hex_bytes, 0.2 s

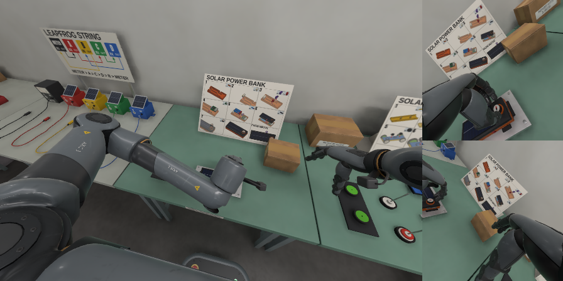R 346 411 241, 0 100 0, -13 0 99, 96, tips 17 -13 122, 29 106 123, 6 107 125, -18 107 121. L 83 523 291, 0 100 0, -22 0 -98, 25, tips 16 -26 123, 25 -67 124, 6 -67 124, -13 -40 67. Base. Camera 594, 0 74 68, 100 0 0

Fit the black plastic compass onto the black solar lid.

8008008008008008000008008008008008008008008008008008008007FE7F580177C800800CA580D7C68007F98278008008267FF800800800800800800
